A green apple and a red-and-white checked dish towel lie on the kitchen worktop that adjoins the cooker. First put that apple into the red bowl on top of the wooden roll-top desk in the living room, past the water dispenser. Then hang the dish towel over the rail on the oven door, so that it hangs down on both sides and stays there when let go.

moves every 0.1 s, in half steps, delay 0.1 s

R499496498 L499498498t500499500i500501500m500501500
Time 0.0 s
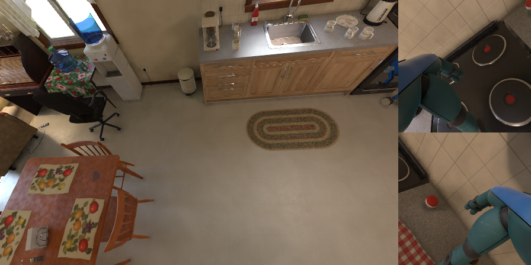C562 R999744719500600500474500597096t515488623i521606624m504606625e999725654 L999768672500600500526500403096t515512623i521394624m504394625e999749602

L518502501500502500500t500497501i500502501
L545510509500506500500t500486504i500510503m500507501
L573518519500510500500t500498501i500502501m500503500
L591522524500512500500
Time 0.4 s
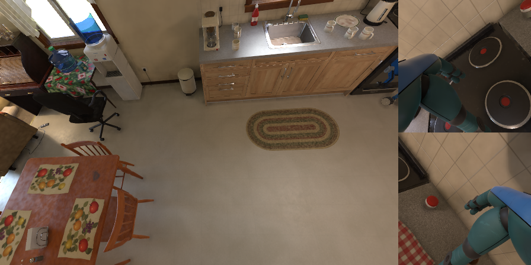C562 R999743719500600500474500597096t515488623i521606624m504606625e999725654 L999770674500600500522500403089t515504625i521401626m504398626e999752608

L600524525500512500500
L602526524500512500500
R500498496 L602526524502512499500
L599524523502512499500
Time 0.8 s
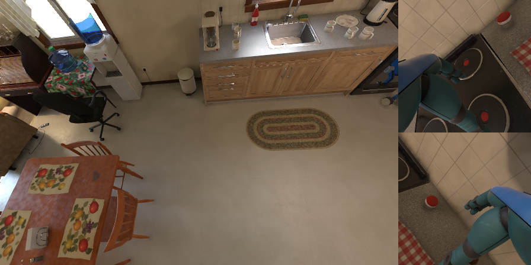C562 R999744719500600500474500597096t515488623i521606624m504606625e999725654 L999776680500600500514500401096t515509624i521398625m504397625e999756622

L599524523502512499500e568508551
L599526523502514499500
L600526525502514499500
L600526525499514498500
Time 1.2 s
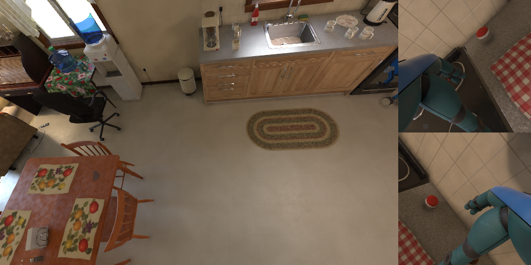C562 R999744719500600500474500597096t515488623i521606624m504606625e999726654 L999782686499600500505500400096t515509624i521398625m504397625e999758632

L599526523499512498500
L599526523502512499500
L595530522502512499500e574498525
L592536521501512497500e572496521
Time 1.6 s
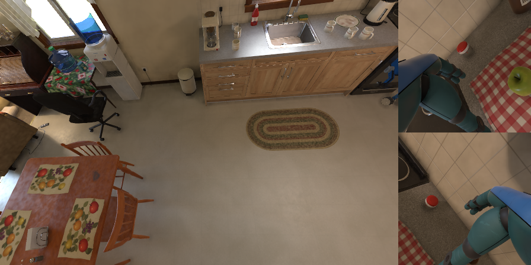C562 R999744719500600500474500597096t515488623i521606624m504606625e999725654 L999788691499600499496499400096t515509624i521398625m504397625e999759638

L580540520501512497500
L571542518502512499500
L556540513502510499500
L543534510501506497500
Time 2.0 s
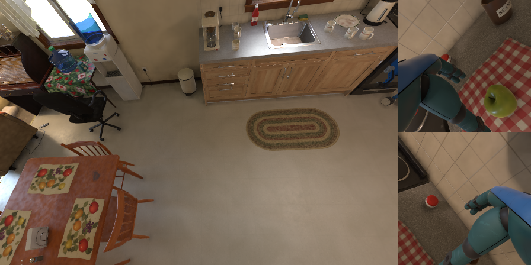C562 R999744719500600500474500597096t515488623i521606624m504606625e999725654 L999797695499600500488499401096t515509624i521398625m504397625e999759640

L527522506501504497500
L512508502
hold
hold
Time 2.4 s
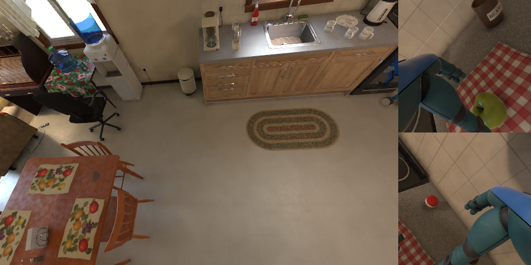C562 R999744719500600500474500597096t515488623i521606624m504606625e999726654 L999801696500600500486500401096t515509624i521398625m504397625e999760640

hold
hold
L498496496
L498494494
hold
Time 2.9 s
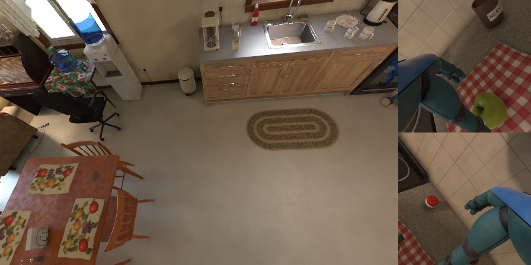C562 R999744719500600500474500597096t515488623i521606624m504606625e999726654 L999800696500600500486500401096t515509624i521398625m504397625e999760640

hold
hold
L497524497t500495500i500503500m500505500
L497552499
L497568499i500504500
